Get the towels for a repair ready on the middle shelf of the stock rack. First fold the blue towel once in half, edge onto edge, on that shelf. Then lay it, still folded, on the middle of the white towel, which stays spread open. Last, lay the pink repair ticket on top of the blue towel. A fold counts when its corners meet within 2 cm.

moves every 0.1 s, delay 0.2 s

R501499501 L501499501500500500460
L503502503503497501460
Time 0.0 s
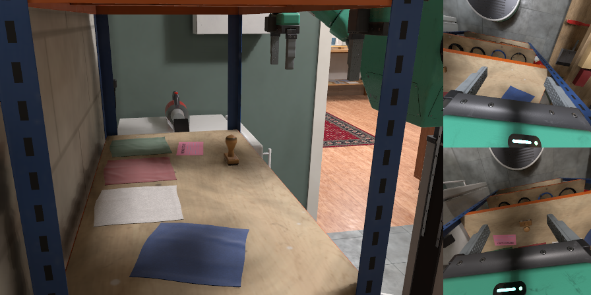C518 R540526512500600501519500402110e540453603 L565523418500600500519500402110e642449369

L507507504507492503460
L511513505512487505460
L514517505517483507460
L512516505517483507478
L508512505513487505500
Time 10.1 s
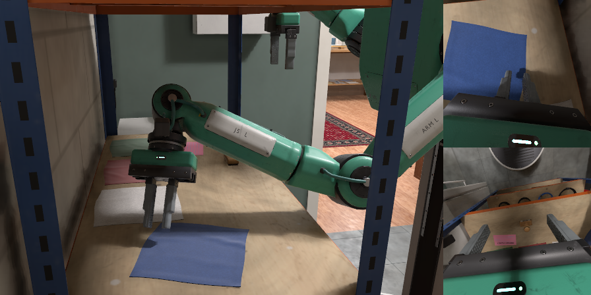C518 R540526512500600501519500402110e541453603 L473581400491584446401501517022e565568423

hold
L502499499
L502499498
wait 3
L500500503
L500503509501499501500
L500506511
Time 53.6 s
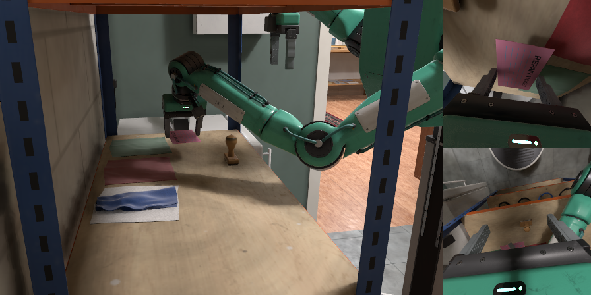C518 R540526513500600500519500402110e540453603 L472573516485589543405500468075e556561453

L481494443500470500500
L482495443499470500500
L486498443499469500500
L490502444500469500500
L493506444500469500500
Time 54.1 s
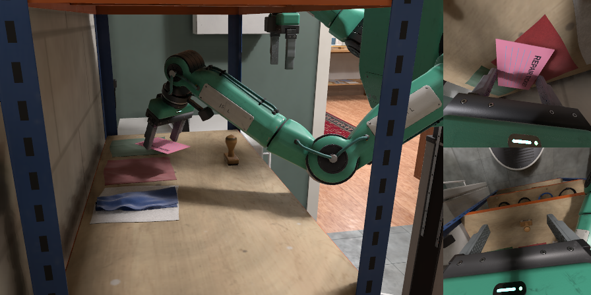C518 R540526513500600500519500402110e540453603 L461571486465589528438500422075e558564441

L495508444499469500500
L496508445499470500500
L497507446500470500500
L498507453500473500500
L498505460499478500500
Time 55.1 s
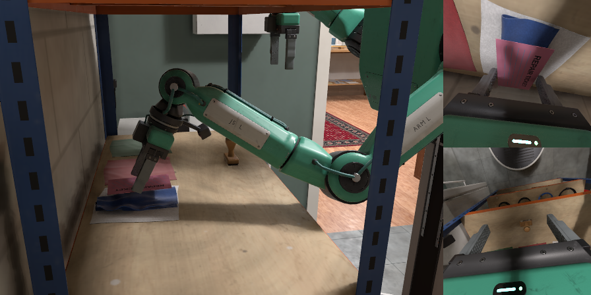C518 R540526512500600501519500402110e540453603 L456577439456589490523501403075e563569429

hold
L501502500499501501500
L501507500
L501511500
L500513500
L500510500
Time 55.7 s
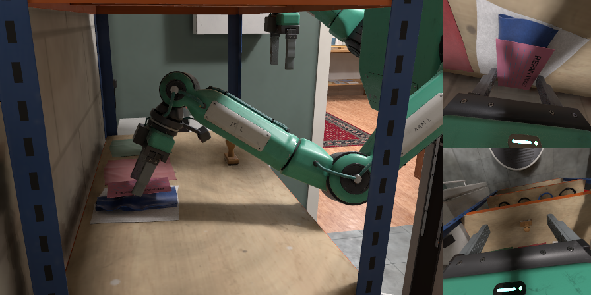C518 R540526512500600501519500402110e540453603 L456579439456589489523500403075e564569428

L501506501
hold
L502500500
hold
hold
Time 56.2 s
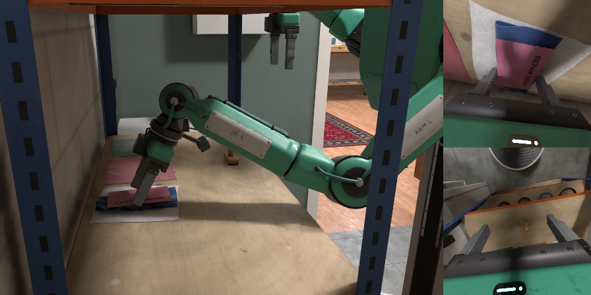C518 R540526512500600501519500402110e540453603 L456584439456589489523500403075e565571429

L501499500500500500521
hold
hold
hold
L501496500
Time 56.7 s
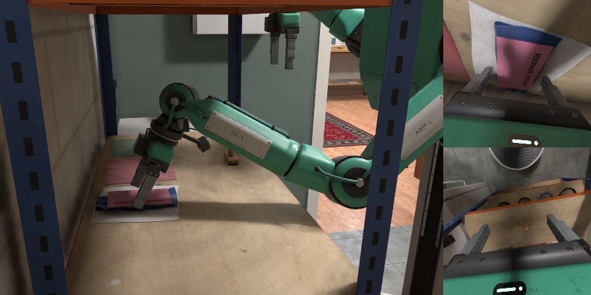C518 R540526512500600501519500402110e540453603 L456584439456589489523500403096e565571429

L501484500
L505472501
L521466503500500504500
L539467504498499509500
L552473505497499512500
L557480506497500513500
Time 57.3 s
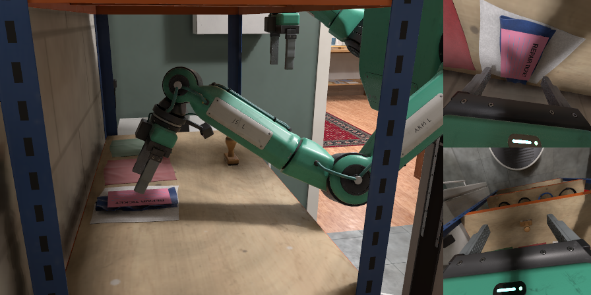C518 R539527513501600501519500402110e540453603 L459574439454588489523500403096e565571428

L552485506497500511500
L543488505497500509500
L532491504498500507500
L523494503499500505500
L513496502499500503500
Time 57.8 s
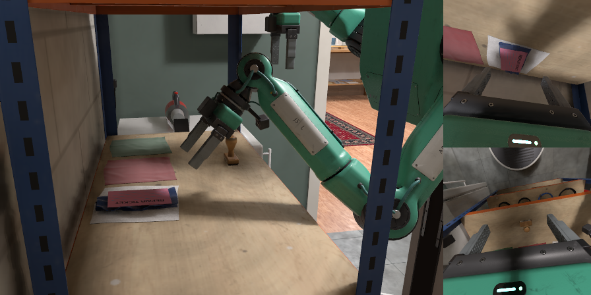C518 R540526512500600500519500402110e540453603 L485563442436575485524500403096e583585422

hold
hold
hold
hold
hold
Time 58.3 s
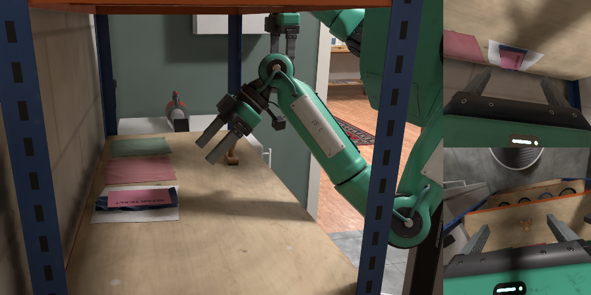C518 R540526512500600501519500402110e540453603 L491562443432572484524500403096e587588421

hold
hold
hold
hold
hold
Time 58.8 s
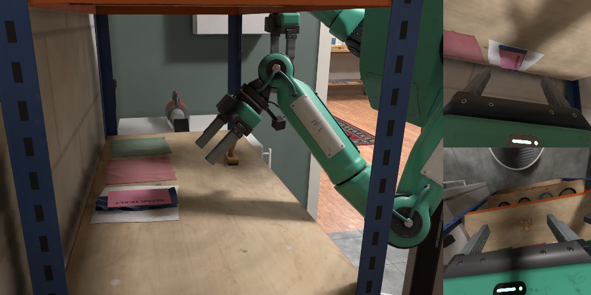C518 R540526512500600501519500402110e540453603 L491562443432572484524500403096e587588421

hold
hold
hold
hold
hold
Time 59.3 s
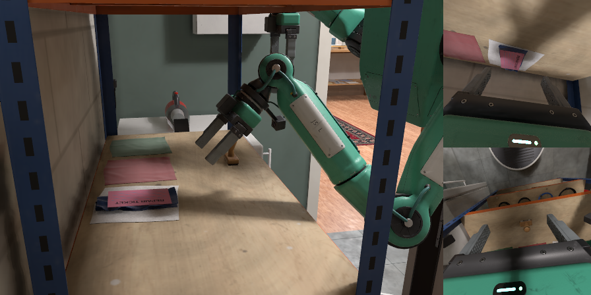C518 R540526512500600501519500402110e540453603 L491562443432572484524500403096e587588421

done
